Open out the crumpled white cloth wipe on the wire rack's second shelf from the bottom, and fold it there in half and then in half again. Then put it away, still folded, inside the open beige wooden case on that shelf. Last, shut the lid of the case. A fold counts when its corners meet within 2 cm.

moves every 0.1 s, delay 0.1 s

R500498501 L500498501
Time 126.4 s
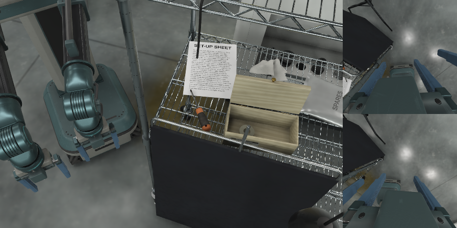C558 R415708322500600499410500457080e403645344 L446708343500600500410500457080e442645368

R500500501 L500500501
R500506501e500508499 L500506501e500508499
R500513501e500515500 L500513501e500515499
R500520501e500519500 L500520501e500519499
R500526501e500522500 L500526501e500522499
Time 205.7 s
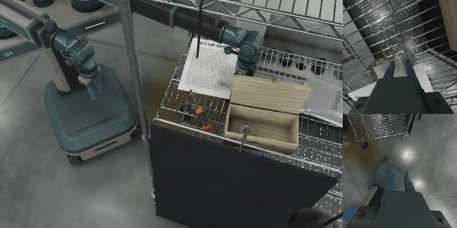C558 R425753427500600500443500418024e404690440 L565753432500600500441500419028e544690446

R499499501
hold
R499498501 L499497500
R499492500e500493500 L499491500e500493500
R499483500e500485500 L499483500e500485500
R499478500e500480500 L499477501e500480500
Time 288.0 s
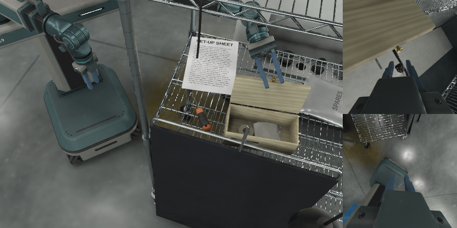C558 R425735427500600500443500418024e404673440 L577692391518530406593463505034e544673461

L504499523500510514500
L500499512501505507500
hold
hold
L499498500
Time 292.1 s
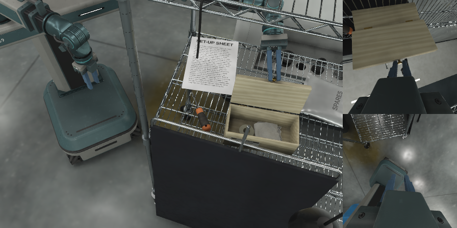C558 R425735427500600500443500418024e404673440 L580699399497542409598484490013e559673466

hold
hold
L494499492
L491499483500501500500
L488499473
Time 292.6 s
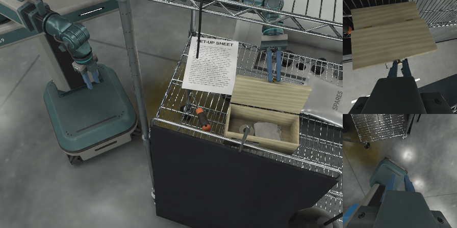C558 R425735427500600500443500418024e404673440 L580699397497541409598484489013e559673465

L488501467
L489505465503501500500
L489509466505501500500
L489512469507501500500
L490514471509501500500
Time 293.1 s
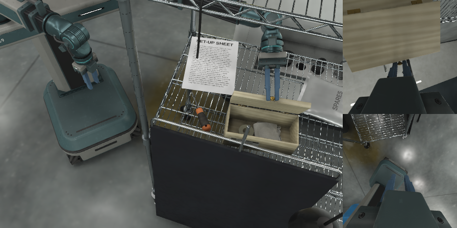C558 R425735427500600500443500418024e404673440 L575701379496545411598484488014e556673449

L491517473510500499500
L492520474512500499500
L492523477514500499500
L493524480516500499500
L494524484517501499500
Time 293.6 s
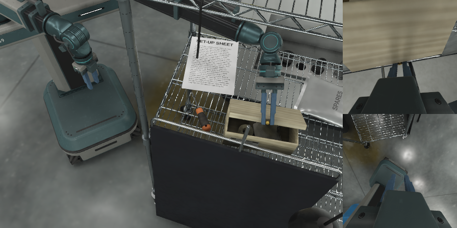C558 R425735427500600500443500418024e404673440 L572714365497565424598486485014e553673430

L495523488517501499500
L497521491517500499500
L497518494516500499500
L498517496517500499500
L498515497517500500500
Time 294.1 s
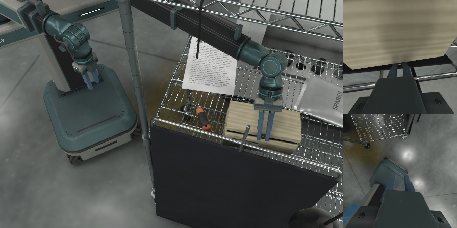C558 R425735427500600500443500418024e404673440 L570727360498586449598491481013e552673410

L498509498513500500500
L498505499508500500500
L498503500505500500500
hold
L498499500
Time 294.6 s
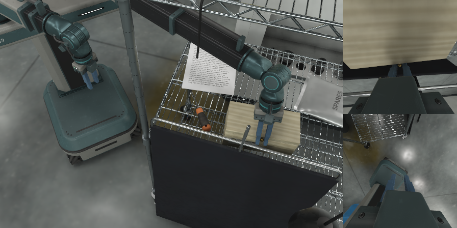C558 R425735427500600500443500418024e404673440 L570731360499594465598493479014e553673398

hold
L498499500500501501523
hold
L498499500500500500500
hold
hold
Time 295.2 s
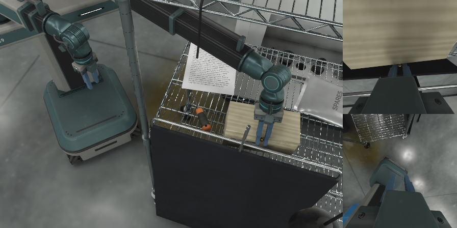C558 R425735427500600500443500418024e404673440 L570732360499594465598493479013e553673398

hold
hold
R499498501
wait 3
L499497500
R499494500e500495500 L499493500e501495499
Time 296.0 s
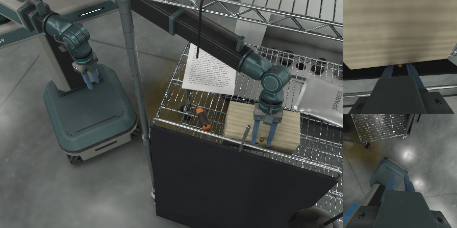C558 R425735427500600500443500418024e404673440 L570732359499594465598494479036e552673398

R499486500e500487500 L499485501e501487499
R499478501e500481500 L499477501e501481501
R499473501e500478500 L499472501e501478502
R499469500e500478500 L499469500e501478503
R499470500e500478500 L499470500e500478502
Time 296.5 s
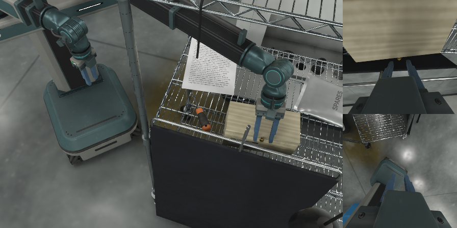C558 R425728427500600500443500418024e404665440 L570724359499594465598494479036e552665399

R499471501e500479500 L499471500e501479500
R499473501e500479500 L499474501e501479498
R499479500e500480500 L499479501e501480496
R499488500
hold
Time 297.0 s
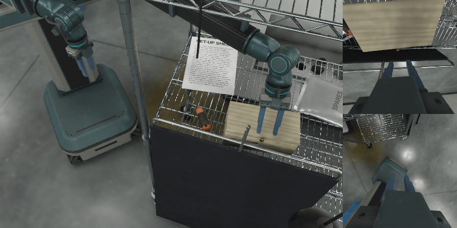C558 R425716427500600500443500418024e404653440 L570712360499594465598494479036e552653399

hold
hold
R498498501
hold
hold
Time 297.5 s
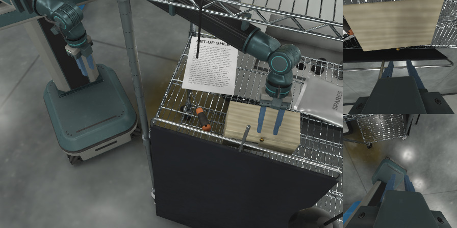C558 R425715427500600500443500418024e404653440 L570712359499594465598494479036e552653398

hold
hold
hold
hold
hold
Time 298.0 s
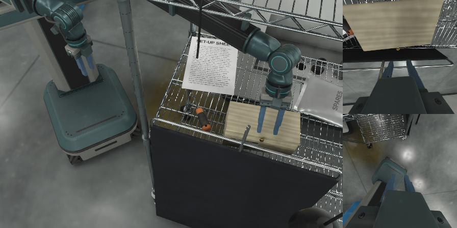C558 R425715427500600500443500418024e403653440 L570712359499594465598494479036e552653398

hold
hold
hold
hold
hold
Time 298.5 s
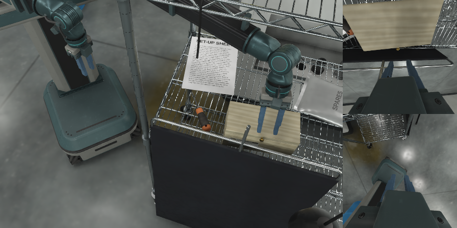C558 R425715427500600500443500418024e403653440 L570712359499594465598494479036e552653398

done
